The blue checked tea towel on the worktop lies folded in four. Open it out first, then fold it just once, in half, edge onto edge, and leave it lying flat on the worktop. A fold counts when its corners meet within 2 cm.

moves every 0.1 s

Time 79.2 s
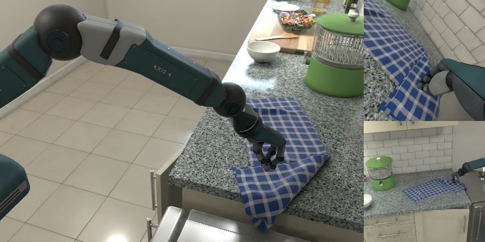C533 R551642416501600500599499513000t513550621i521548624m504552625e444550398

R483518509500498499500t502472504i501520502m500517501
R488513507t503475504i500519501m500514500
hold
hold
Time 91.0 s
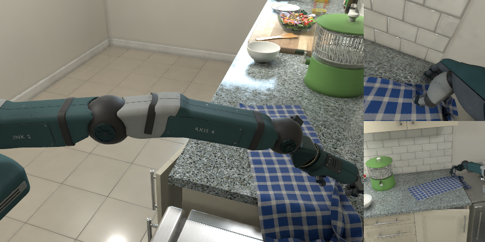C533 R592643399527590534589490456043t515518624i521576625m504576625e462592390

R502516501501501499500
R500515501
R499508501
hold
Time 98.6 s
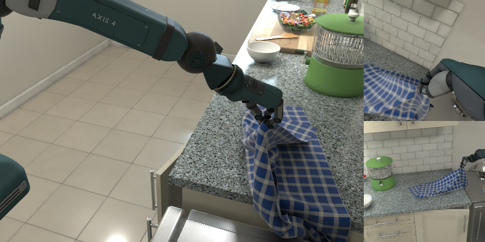C533 R541601406524592530593487467000t514540624i522547625m503548625e420529392

R445510507501499500500
R446519507501499500500
R450528508502499500500
R454533510502499500500
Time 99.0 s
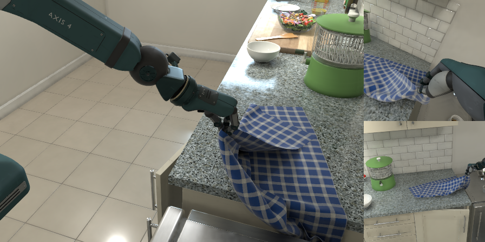C533 R520609409525591532593486467000t514540624i522547625m503548625e405522392

R459538511502499499500
R463541511502499499500
R466543510502499499500
R470544510502499500500
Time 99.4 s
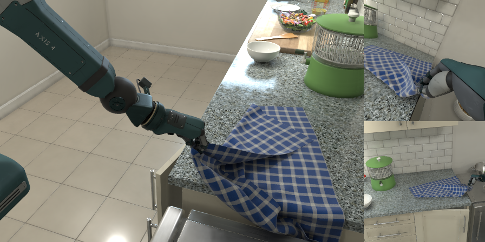C533 R505626413526590535594485468000t514540624i522547625m503548625e402521393

R476539508502499500500
R483532506
R490519504501499500500
hold
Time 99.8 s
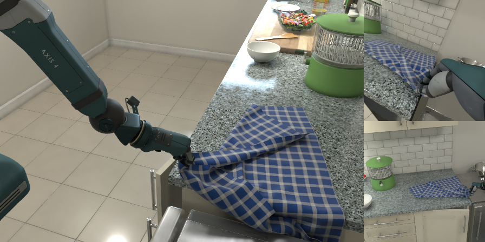C533 R499637415526589537594486469000t514540624i522547625m503548625e408523394

hold
R500499500500500500500
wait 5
R499500499
R490497494500501500500
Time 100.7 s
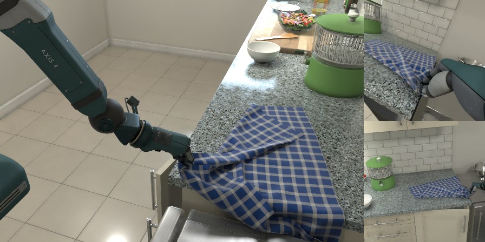C533 R499637415526589537594486469000t514540624i522547625m503548625e408523394

R479493489500502500500
R472491485500503500500
R471494486
R480505498500500500500
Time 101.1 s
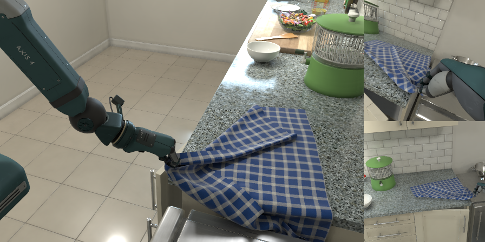C533 R489634410527589536593485466000t514540624i522547625m503548625e398520392

R492516512500497500500
R506523520500495500500
R514524522500495500500
R517520520500496500500
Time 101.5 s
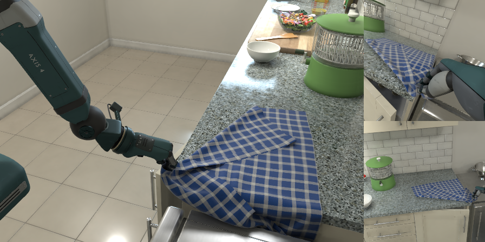C533 R490642416526589537595485471000t514541624i522547625m503548625e407523395

R514516517500496500500
R509509511
hold
R500500501
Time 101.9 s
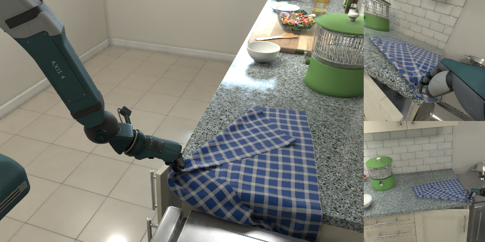C533 R494646421524589538596485474000t514541624i522547625m503548625e414526397

hold
hold
R502493510501499499500
R504486519503497498500
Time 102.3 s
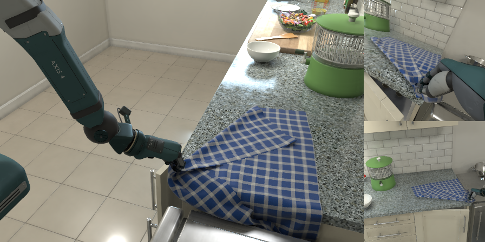C533 R494645422524589539596485475000t514541624i522547625m503548625e414526397

R507487527504497498500
R509494530504496498500
R510502531504496498500
R509507529504496498500
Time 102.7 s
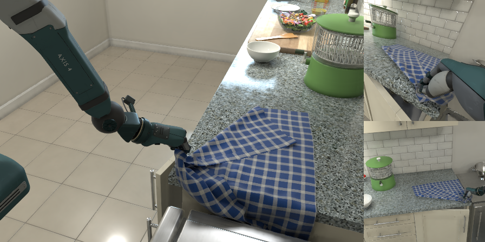C533 R497642433525586544596483479000t514541624i522547625m503548625e415527401

R507511526504497498500
R506512522503498498500
R504508514502499499500
hold
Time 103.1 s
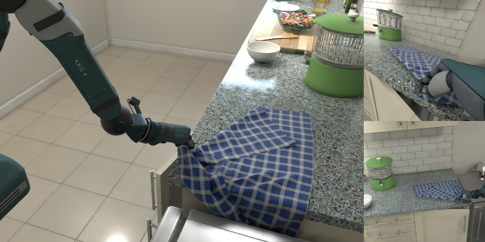C533 R500646442525584548597482481000t514541624i522547624m503548625e421531405

R499500501
hold
R500501500500500500500
hold
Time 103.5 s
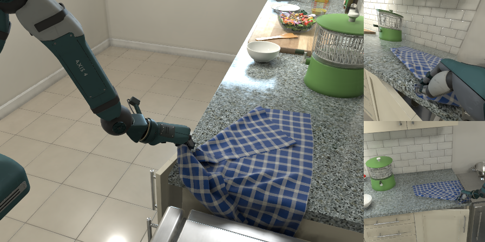C533 R500646442525584549597482481000t514541624i522547624m503548625e421531405

R500500500
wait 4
R505493509500499500500
R511487517500497500500
R514486523500496500500
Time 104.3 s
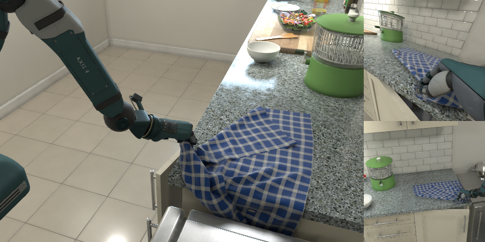C533 R502644445524584549597482483000t514541624i522547624m503548625e420531406

R515490524500496500500
R516496525500497500500
R516501525500497500500
R515505524500497500500
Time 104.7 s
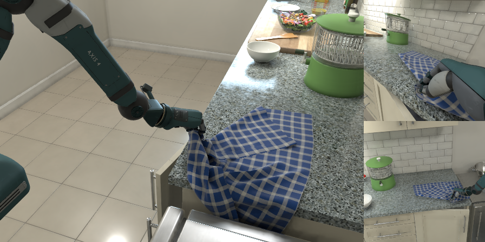C533 R508642455521584550598482488000t514541624i522547624m503548625e422533409

R513507520500498500500
R508505512
hold
R500500501501500499500
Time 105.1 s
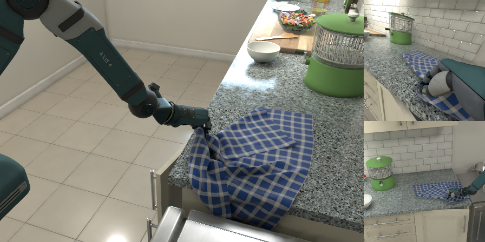C533 R512644460520584550598482490000t514541624i522547624m503549625e425536412

hold
hold
hold
hold
R500504499
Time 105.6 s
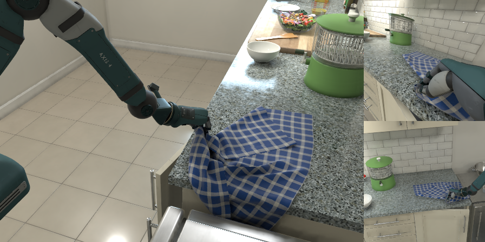C533 R512644461521583551598482490000t514541624i522547624m503548625e426536412

R500509500
R499508500
hold
hold
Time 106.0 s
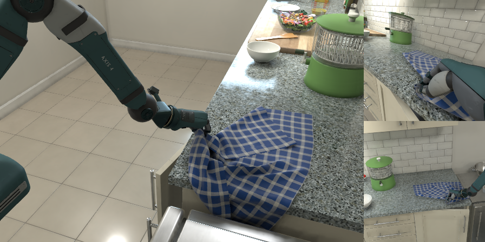C533 R511646461521583551598482490000t514541624i522547624m503548625e427537413

hold
R501500500t507540477m502485491
Rt505527487i498488494m501495496
Rt502501497i500509500m500514500
Rt502479500i501527501m500523501
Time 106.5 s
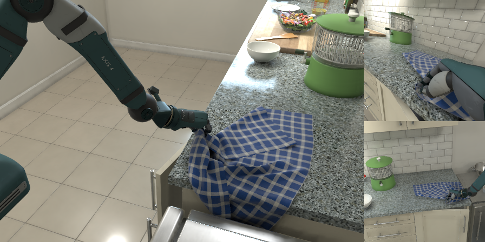C533 R512646461521583551598482490000t511541624i520550625m503553625e427537413

Rt504474501i501528500m501525500
Rt502476501i500523500
Rt500490500i500508500m500507499
Rt500498500i500501500
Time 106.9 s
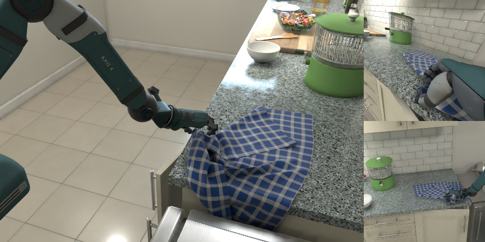C533 R512646461521583551598482490046t515516624i521578625m504577625e427537413

Rt500501500
hold
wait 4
R501487501
R502474502
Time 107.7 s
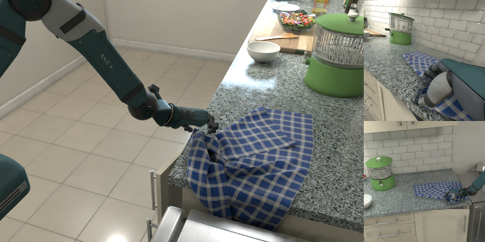C533 R512643461521583551598482490045t515517624i521577625m504577625e426536412

R505465503
R511467502
R527476500500502501500
R542487497501505502500
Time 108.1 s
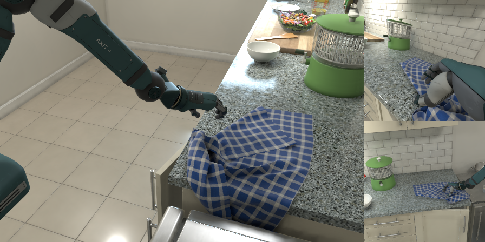C533 R519631461521584551598483488045t515517624i521577625m504577625e422532410

R551497495502506503500
R554501493502506502500
R556503493502506502500
R557504493502506501500
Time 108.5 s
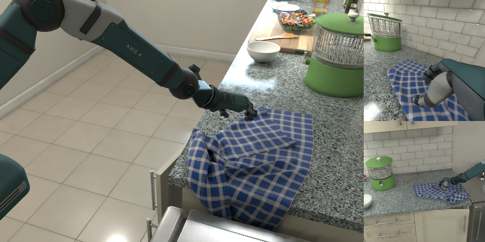C533 R541632460522583551597487479045t515517624i521577625m504577625e433541411

R559504493502506501500
R558503492502506501500
R553506490502505501500
R545511489501504500500
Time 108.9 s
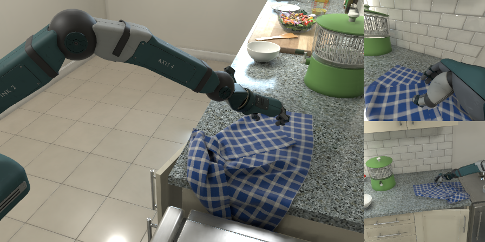C533 R563634457524583551595490472045t515517624i521577625m504577625e445556412

R535516489501503500500
R525516491501503499500
R513511494
hold
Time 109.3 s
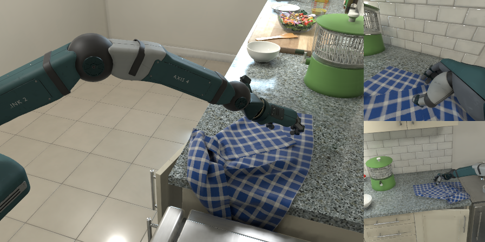C533 R572639454525582551595490469045t515517624i521577625m504577625e452567411

hold
R500500499500500500500
hold
hold
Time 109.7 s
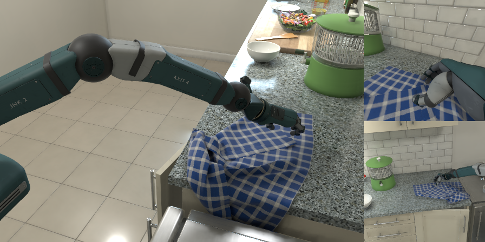C533 R572639454526582551594490469045t515517624i521577625m504577625e452567411

R501508496498499500500t500499500m500501500
R502516492496498500500
R502519493496498500500
R501515497
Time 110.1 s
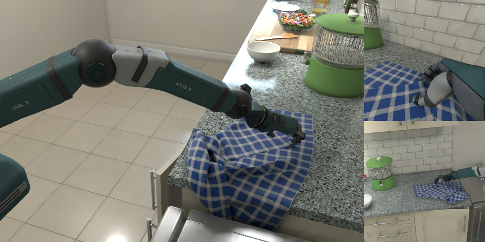C533 R573645452525584548595489471046t515517624i521577625m504577625e454570411

R499512499
R499511500
R500507500
hold
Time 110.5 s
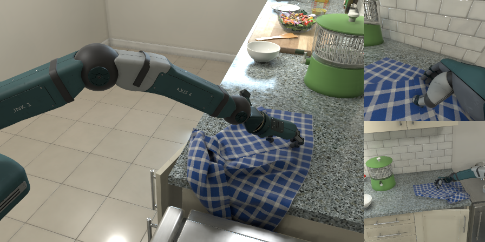C533 R573648452525584548595489471046t515516624i521577625m504578625e455572411

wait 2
R500500500
Rt500505500i500495500m500495500
hold
Ri500495500m500495500
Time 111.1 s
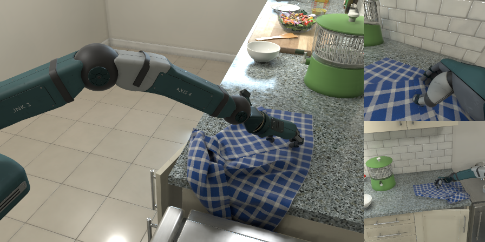C533 R573648452525584548595489471039t515520624i521573625m504574625e455572411

Rt500504500i500495500m500495500
Rt500504500i500495500m500495500
Ri500495500m500495500
Rt500504500i500495500m500495500
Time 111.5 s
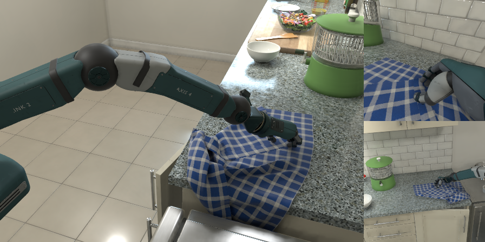C533 R573648452525584548595489471029t515524624i521567625m504568625e455572411

Rt500504500i500495500m500495500
Rt500504500i500495500m500495500
Rt500504500i500495500m500495500
Rt500504500i500495500m500495500
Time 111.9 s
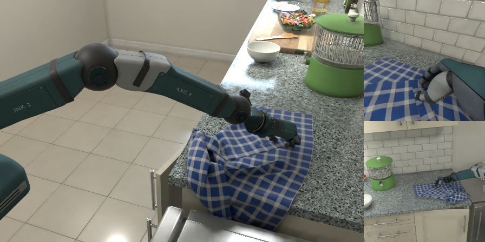C533 R573648452525584548595488471019t516528624i521561625m504562625e455572411

Rt500504500i500495500m500495500
Rt499504500i500495500m500495500
Rt499505500i500494500m500494500
Rt500505500i500494500m500494500
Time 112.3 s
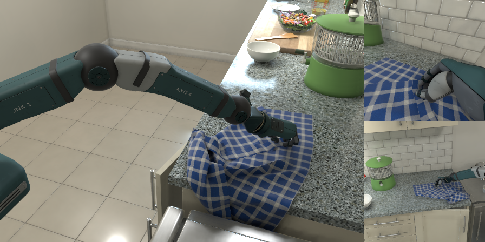C533 R573648452525584548595489471008t515533624i521555626m504556626e455572411

Rt500505500i500494500m500494500
Rt500505500i500494499m500494500
Rt500505500i500495498m500494499
Rt500505500
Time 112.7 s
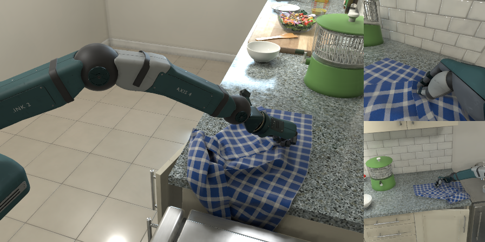C533 R573648452525584548595488471000t515538625i521549625m504549626e455572411

Rt500506499
Rt500507499
Rt500507499
hold
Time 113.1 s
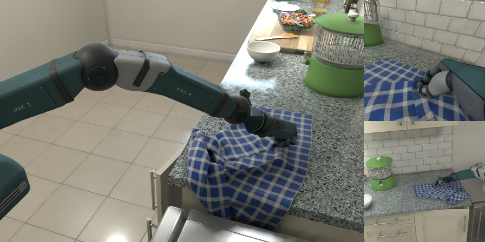C533 R573648452525584548595488471000t515541625i522550625m504548625e455572411

Rt501504499i499499500
Rt501508497i499496499m501497499
Rt501511496i499492497m501496498
Rt501511496
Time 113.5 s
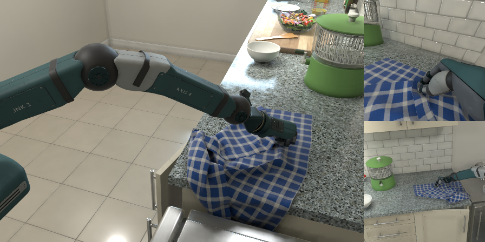C533 R573648452525584548595489471000t515542625i522551626m504547625e455572411

Rm500496498
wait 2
Rt502520491i498487494m501493496
Rt504532483i497478489m502489494
Rt506539476i496473485m502486492
hold
Ri496473484m502487492
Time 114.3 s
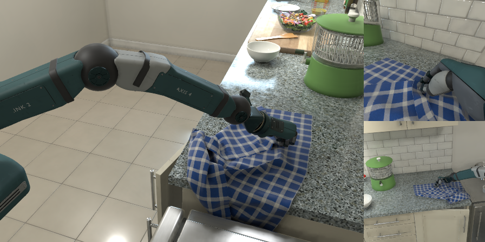C533 R573648452525584548595489471000t514547623i522549625m504546625e455572411

hold
Ri496474485
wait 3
R496493503500499499500
R492486506499498498500
R490481508499497497500
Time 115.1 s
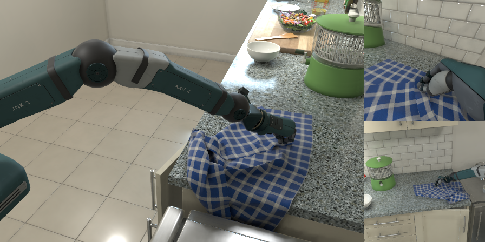C533 R571646453525584548595487473000t514547623i522549625m504546625e453570411

R491480507499497497500
R492481507499497497500
R493484507499498497500
R495490505t501497501i499500500m500504500
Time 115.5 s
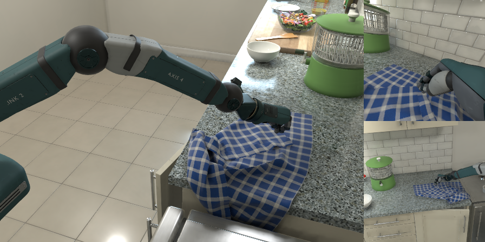C533 R568638455527584548595482476000t514547623i522549625m504546625e450563412

hold
Rt501502500i499497499m500503500
Rt503520491i498484493m500495497
Rt504525488i498480491m501493496
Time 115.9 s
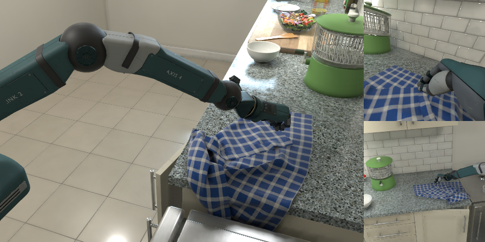C533 R568637456528584548596482477000t514546623i522552626m504548625e449562412

Rt503519491i497483492m501495497
Rt503518491m501495497
Rt504521489i497482491m500494496
Rt503523488i494484492m500493496
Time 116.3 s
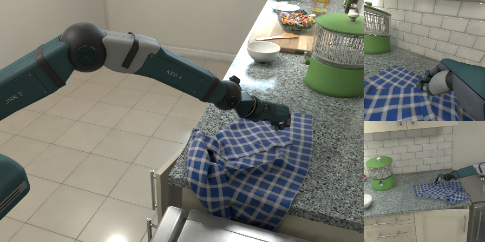C533 R568637456527584548596482477000t515549622i524547624m505549624e449562412

Rt504525486i495483491m500491495
Rt506526485i497481489
Rt505521489i497484492m502492496
Rt505518491i498486493m503494497
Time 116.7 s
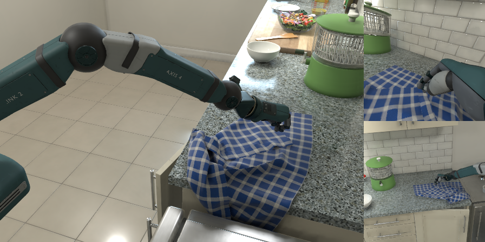C533 R568637456527584548596482477000t513551621i521547624m502549624e449562412

Rt506520489i498485492m502493496
Rt505523487i497483491m501491495
Ri497482491
R500500500499500500500i498483491
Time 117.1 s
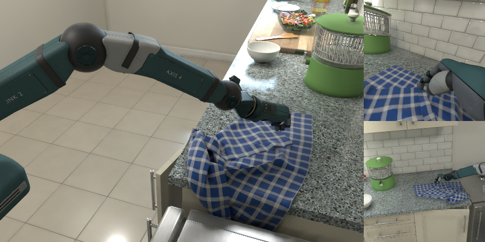C533 R568637456527584548596482477000t514551622i521547624m505549624e449562412

R500500500497498501500t504514492i498490494m500497497
R499502500494497501500t502492500i500508500m499511500
R499502500493495501500t502472503i501522502m500519501
R500503499492495502500t503468504i501525502m500523502
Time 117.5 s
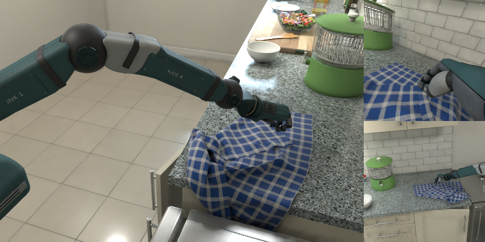C533 R567638456524587543597482482000t512548620i521553624m504557624e450563412

R501503499492495502500t503471504i501522501
R501504498492495502500i500510500
R500504498492495502500
R500504499492494502500
